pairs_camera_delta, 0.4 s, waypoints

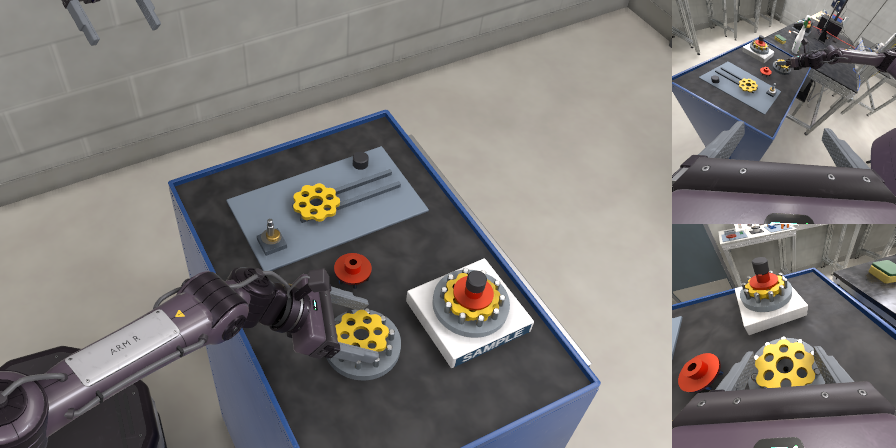R 42 160 1171, 80 28 52, 14 77 -63, 83. L -353 -325 1282, 49 87 -1, -67 37 -65, 110. Base. Camera 1055, 1 -64 -77

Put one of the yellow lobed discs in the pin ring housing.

R: position x=+0 y=+6 z=+6 rotation rx=+0.0 ry=+0.0 rz=+0.0 grip=-10 | L: position x=+1 y=-1 z=+1 | base forward=+0 left=+0 turn_left=+0.0
